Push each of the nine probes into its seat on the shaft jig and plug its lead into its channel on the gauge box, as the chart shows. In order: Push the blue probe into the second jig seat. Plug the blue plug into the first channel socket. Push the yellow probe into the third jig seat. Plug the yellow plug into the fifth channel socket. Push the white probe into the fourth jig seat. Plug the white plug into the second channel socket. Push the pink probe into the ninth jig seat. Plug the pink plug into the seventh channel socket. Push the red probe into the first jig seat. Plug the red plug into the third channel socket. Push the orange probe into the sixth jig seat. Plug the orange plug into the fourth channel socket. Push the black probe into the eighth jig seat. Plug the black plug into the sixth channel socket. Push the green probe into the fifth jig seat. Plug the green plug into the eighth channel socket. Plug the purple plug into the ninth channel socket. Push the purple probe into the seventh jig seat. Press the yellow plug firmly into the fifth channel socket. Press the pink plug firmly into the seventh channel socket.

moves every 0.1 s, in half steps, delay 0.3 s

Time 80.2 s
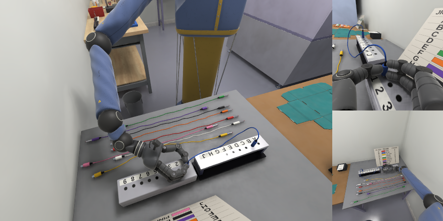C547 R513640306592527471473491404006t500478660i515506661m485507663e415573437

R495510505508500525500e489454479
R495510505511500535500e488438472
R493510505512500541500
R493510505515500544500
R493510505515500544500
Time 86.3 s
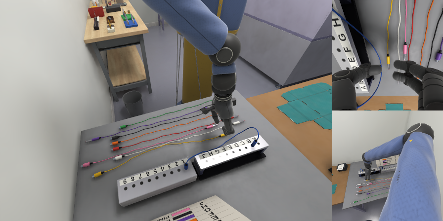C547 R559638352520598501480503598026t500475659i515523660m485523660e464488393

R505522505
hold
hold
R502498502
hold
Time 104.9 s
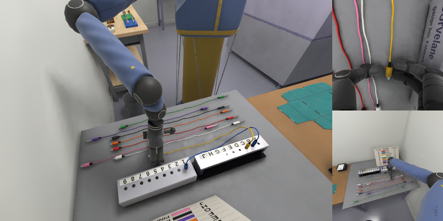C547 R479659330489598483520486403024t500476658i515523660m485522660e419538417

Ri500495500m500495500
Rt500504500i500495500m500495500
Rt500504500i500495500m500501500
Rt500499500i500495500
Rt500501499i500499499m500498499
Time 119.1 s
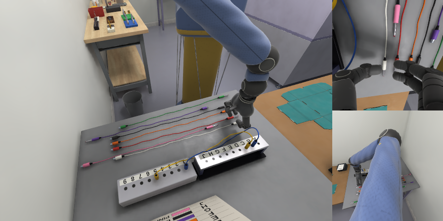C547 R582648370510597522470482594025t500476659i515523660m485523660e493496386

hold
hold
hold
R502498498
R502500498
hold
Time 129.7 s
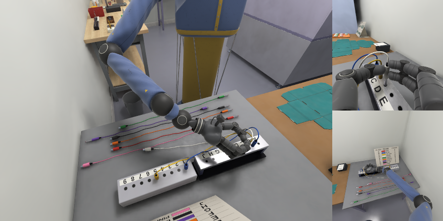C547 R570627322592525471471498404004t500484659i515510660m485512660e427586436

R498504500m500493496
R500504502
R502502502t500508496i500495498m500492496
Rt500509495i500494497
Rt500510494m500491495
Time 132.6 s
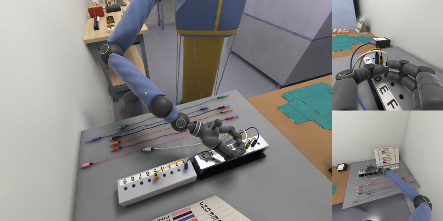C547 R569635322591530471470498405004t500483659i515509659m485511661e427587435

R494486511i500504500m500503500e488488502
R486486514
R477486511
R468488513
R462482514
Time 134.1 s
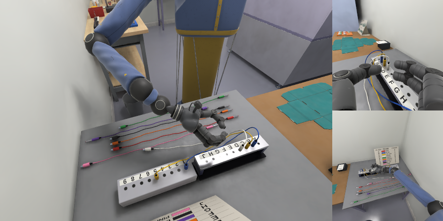C547 R550619331591531471470498405027t500475658i515524660m485523660e410577446

R470486583
R470484583e450486560
R461484565500498502500
R447484538501498504500
R431496512503492520500
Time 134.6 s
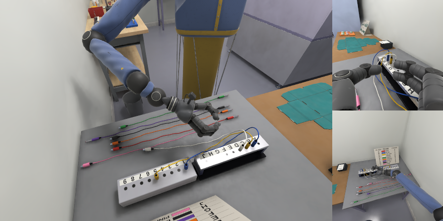C547 R545617343590531471470498405025t500475658i515523660m485523660e403576454

R419512496506488540500
R419518484508486551500
R424524481508486555500e502406431
R426524481509484557500e514406421
R426526479509484557500e526414417
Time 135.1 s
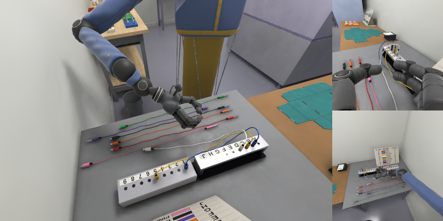C547 R528618349585547476475495403025t500476658i515523660m485523660e393565460

R426526479511486557500e538422413
R428528478509486559500e547426410
R428528477509486559500e555428409
R430530476509486559500
R430530476509486559500
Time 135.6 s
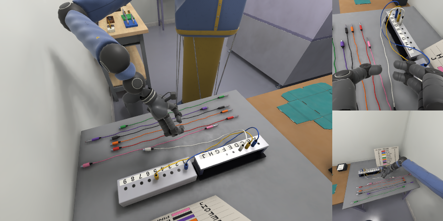C547 R507626345556582489490494401025t500476658i515523660m485523660e396544443

R430534478509484559500e581436409
R430540480509484559500e593414405
R432542480507486558500e601402408
R439544483505490544500e586434426
R450548487502494528500e556482457
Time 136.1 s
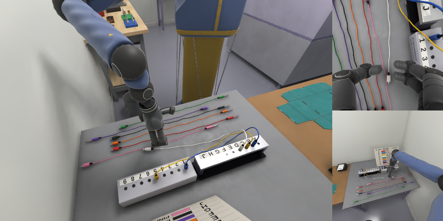C547 R487636339512599501505500400025t500476658i515523660m485523660e410528423

R465544493e528512482
R479532495e513518492
R494520501
hold
hold
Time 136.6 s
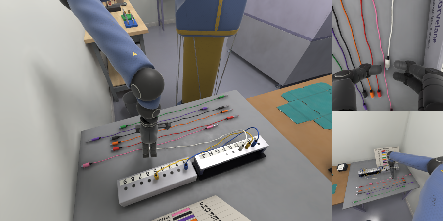C547 R473648336486599505510506401025t500476658i515523660m485523660e426516409

hold
hold
hold
hold
R500496502
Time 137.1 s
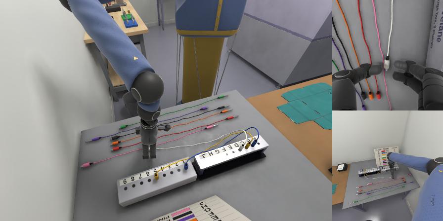C547 R473650336486599504510506401025t500476658i515523660m485523660e426517409

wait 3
R502504502
R503512504502502502500
R503516504504502501500
R504516501504502501500
R502518502
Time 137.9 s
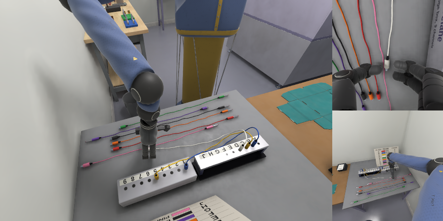C547 R473651336486599504510506401025t500476658i515523660m485523660e426518409

R502518502
R500516502500500500500
R502512502
R502512502
R502510502
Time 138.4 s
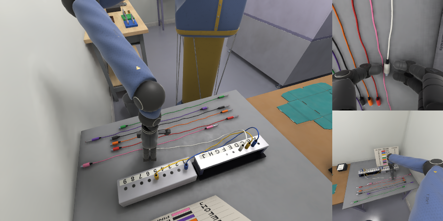C547 R473656336485599507509508401025t500476658i515523660m485523660e429521407

R502506502
hold
Ri500501501
hold
Rt500504500i500497501m500496500
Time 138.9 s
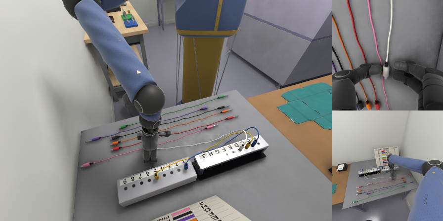C547 R473659336485599507509508401025t500476658i515522659m485523660e430523407

R503500504t500505500m500495500
Ri500496501m500495500
Rt500503500i500496501m500495500
Rt500503500m500495500
Rt500503500i500496501m500495500
Rt500503500i500496501m500495500
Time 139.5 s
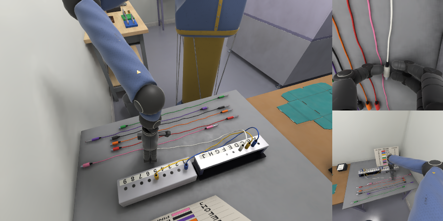C547 R473659336485599507509508401016t500480658i515518659m485518660e430524407

Rt500499500i500496501m500501500
Rt500498500i500496501m500501500
Rt500501499i500501500m500498499
Rt500505498i500500499m500496499
Rt500507497i500499499m500494498
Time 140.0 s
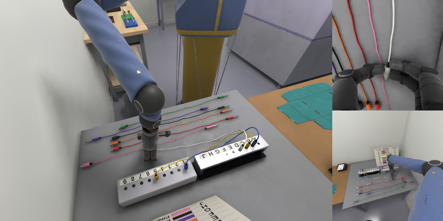C547 R473659336485599507509508401010t500482659i515513659m485514660e430524407

hold
Ri500498500
Rm500495498
Ri500497499
Rt500506497
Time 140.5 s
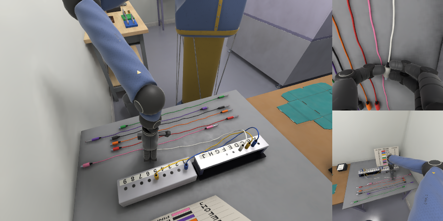C547 R473659336485599507509508401007t500483658i515512659m485513660e430524407

hold
R502494502
R502490502
R502480502
R502466502
R504446499e500464498
R508424497501500494500e498432498
R514398488501502478500e470430517
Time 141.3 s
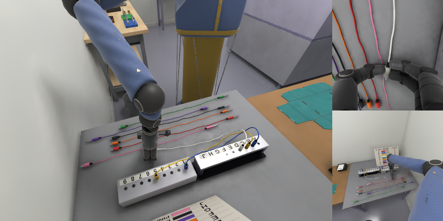C547 R473657336485599507509508401007t500484658i515513659m485513660e429523407

R519384481500502460500e440450541
R528394470500502447500
R536416460499502441500
R547440452499504439500
R551452450499504439500
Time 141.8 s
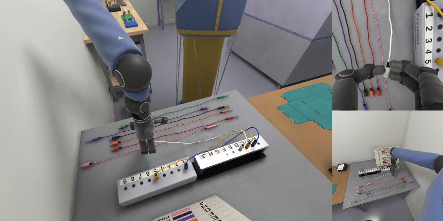C547 R477634333504600506510506401007t500484658i515513659m485513660e422508412

R555462449499502439500
R553468450497502440500e499564506
R553472450497504438500e506572499
R553476450497504438500e516582500
R555480449497504438500e529590492
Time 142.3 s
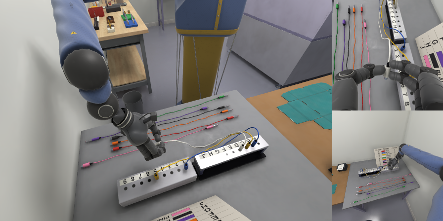C547 R490620320553585505509500400007t500484658i515513659m485513660e414515418

R555490451495504440500e542602486
R550512456495506442500e554612482
R543542463496506446500e569616477
R525566480497504464500e566592480
R511574494e554562484
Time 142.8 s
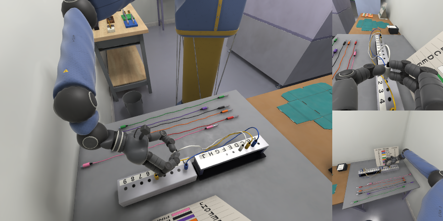C547 R504615306588547502506494400007t500484658i515513659m485513660e419534417

R502562502499502494500e541538488
R503544504500502498500e533528489
R501524508e518518497
R500510514e503512506
R497500519
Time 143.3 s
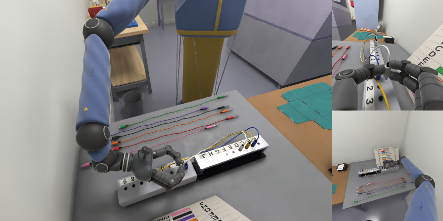C547 R508630302596528500503492400007t500484658i515513659m485513660e431552413

R497498519
R498498512
hold
hold
hold
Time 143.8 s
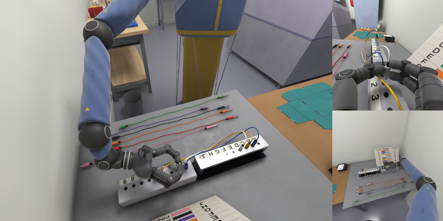C547 R507632305596528499502491400007t500484658i515513659m485513660e429555415

hold
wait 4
R510506500
R514514498498500498500
R514516496
R508512497
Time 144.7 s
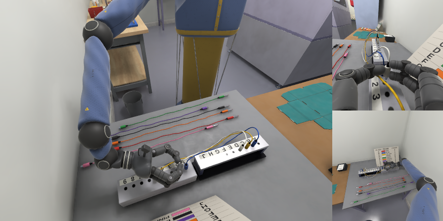C547 R507633306596528499502492400007t500484658i515513659m485513660e429555416

R506508499
R503506504
R495500509
R488498514
R483496519
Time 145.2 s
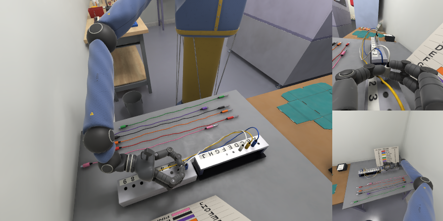C547 R509637304596527499502491400007t500484658i515513659m485513660e433557414

R481496521
R479498519
R484498517
R497496507
R510494499
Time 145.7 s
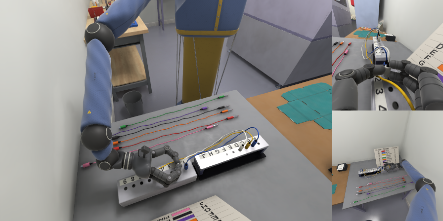C547 R506637307596527499502491400007t500484658i515513659m485513660e429557417

R517490491
R519488491
R517486491
R515488494
R510490497
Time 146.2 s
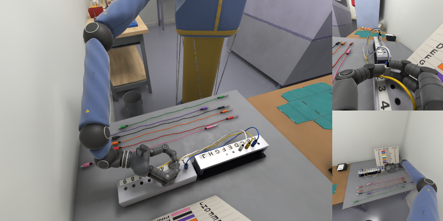C547 R505637308596527499502491400007t500484658i515513659m485513660e428557417

hold
hold
hold
hold
hold
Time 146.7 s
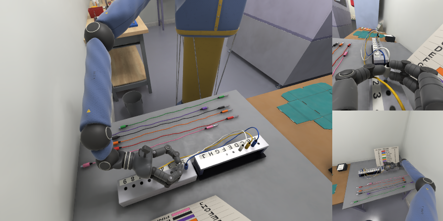C547 R507635306596527499502491400007t500484658i515513659m485513660e430557416

R505496503
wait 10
R502500502
R502504500
R502508500
R502508502
R503506504
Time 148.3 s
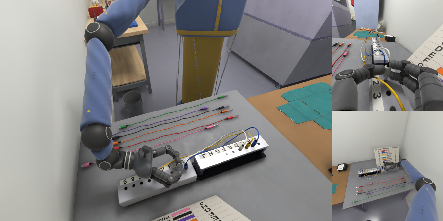C547 R507635306596527499502491400007t500484658i515513659m485513660e430557416

R503504504
R503504504
R502504502
R502502502
hold
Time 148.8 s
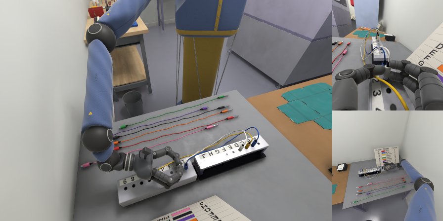C547 R507637306596527499502491400007t500484658i515513659m485513660e431558415

hold
R500498502
R498498502
R496500503i500496499m500494497
R496500503
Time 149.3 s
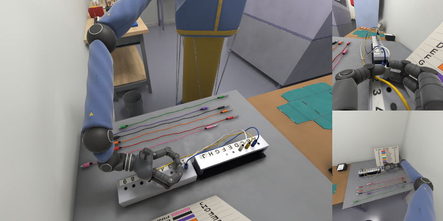C547 R507638306596527499502491400007t500484658i515513659m485513660e432558415

R496502503
R498502502500500502500
R498502502
R500502502
R500502502500500500500
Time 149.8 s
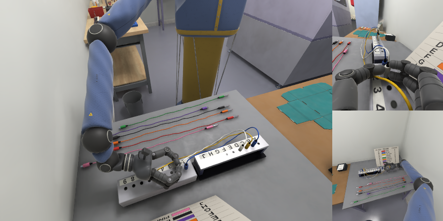C547 R506639306596527499502491400007t500483659i515512659m485514661e432558414

R502502502
hold
hold
R500502500t500508496i500496498m500492496
R500504500t500510494i500494497m500491495
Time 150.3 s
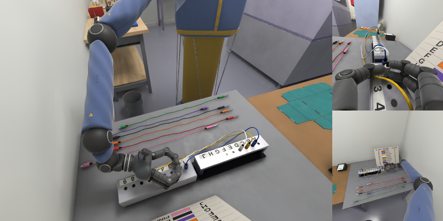C547 R506639306596527499502491400007t500483659i515512659m485514661e433558414

R500506500m500490495
R500508502t500511494
R500510502i500494497
R500512502
R500512502
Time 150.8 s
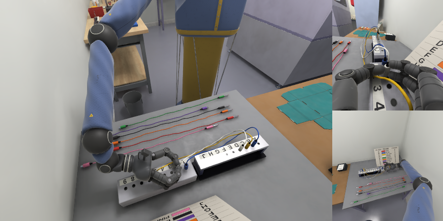C547 R506639306596527500502491400007t500483659i515511659m485513661e433558414

R500508502500500502500
R500506502500500514500
R498504502500500526500
R496504503499500536500
R494504503500500540500
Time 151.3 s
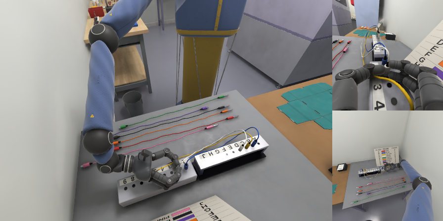C547 R506640306596528500502491400007t500483659i515511659m485513661e434558413

R494504503501500544500
R494502503501502546500
R499502504501500546500e503438481
R501502504501500544500
R503504504500500528500
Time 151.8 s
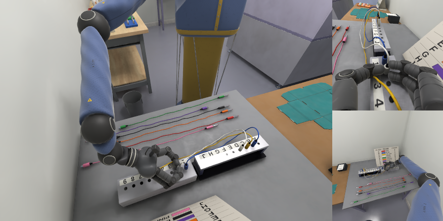C547 R506641305581558500505493400007t500482660i515511657m485512661e429546413

R501506504500500512500
hold
hold
hold
hold
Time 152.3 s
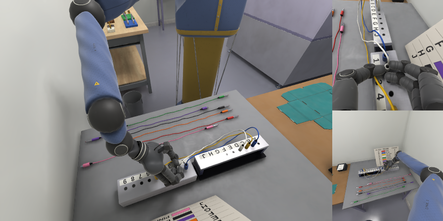C547 R505640306565576500506494400002t500484660i515511656m485504656e428535410

R500504502i500494500m500501501
R500502502t500503497i500501502m500508503
R502500502t500495499i500509503m500516504
R503498504t500491500i500512503m500518503
R503492506t500491501i500513504
R503480506t500495500
R505462505t500499499i500502501
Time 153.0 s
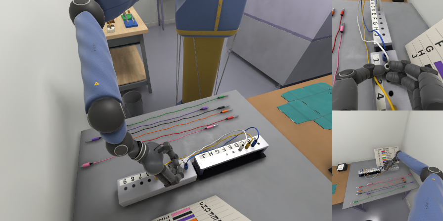C547 R505640305565576500506494400006t500483659i515512657m485511658e428535410

R507450503
R504442501e498466498
R502436502e497464496
R494438501
R492450503
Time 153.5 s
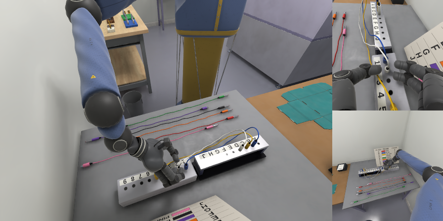C547 R505634306564576500506494400026t500475658i515524660m485523660e426532411

R494468503
hold
hold
hold
R502498502
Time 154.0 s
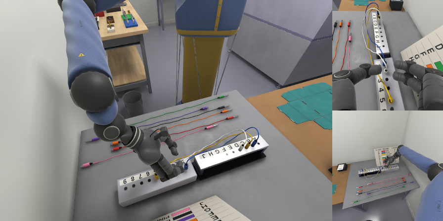C547 R504621306564576499506494400026t500475658i515524660m485523660e423524412

hold
R505484505498498500500t500502500i500499500m500499500
R508462511496496503500t500505499i500497499m500497499
R515448520490484503500t500502500i500499500m500499500
R521452529481466505500t500504499i500497499m500497499
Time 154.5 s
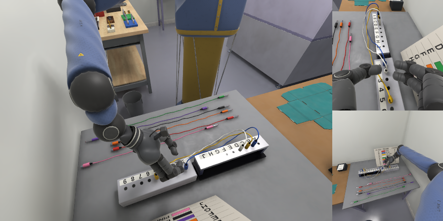C547 R504621306564576500507494400026t500475658i515523660m485523660e423524412

R527468534473454508500t500498500i500500501m500501500e511448490
R527484534471448508500t500501500i500498500m500499500
R528498536473448508500t500498501i500500501m500500501
R528508536473448506500
R528510536475448506500
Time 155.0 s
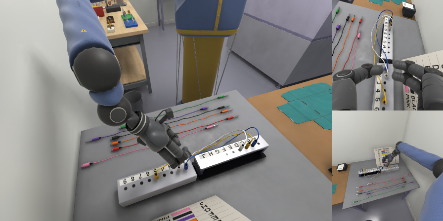C547 R508612312560580503532480407021t500478658i515521660m485521659e421515413

R528510536475448506500i500500499e526468484
R528512536475446506500e524466482
R526512537474446504500e524468486
R527512534476446504500
R528516536478446503500
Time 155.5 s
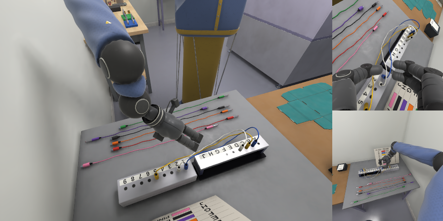C547 R515615321553584510571463440021t500477659i515521660m485521660e425506410

R527514534478446503500
R526518537478446503500
R528516536478446501500
R528518536480446501500e539470480
R528518536482444501500e545472477
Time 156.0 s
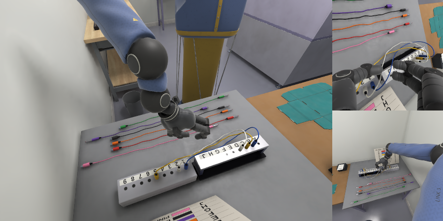C547 R521619330544589515590457489021t500477659i515521660m485521660e431497407

R527516534482444501500e543474479
R528520536482444501500
R525518535482444501500e536496482
R525518535484444500500e532506483
R525520535486444500500e532506483
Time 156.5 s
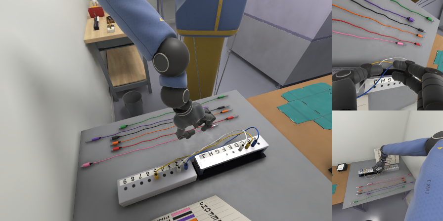C547 R528625339535592519582460541021t500477659i515521660m485521660e440490403

R527520534486444500500e530514483
R529520534486442500500e532510483
R528522536488442498500e534500485
R525520535488442498500e532510485
R525520535490444500500e530512485
